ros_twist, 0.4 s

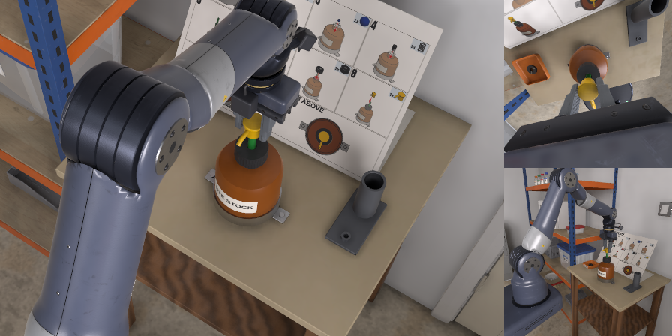R 549 -92 948, 1 0 -100, -27 -96 0, 32. Camera -127 -230 1910, 53 10 -84, 28 -96 6

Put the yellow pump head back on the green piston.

twist: {linear: {x: 0.002, y: 0.000, z: -0.021}, angular: {x: 0.00, y: 0.00, z: 0.00}}
gripper: {position: 0.019}
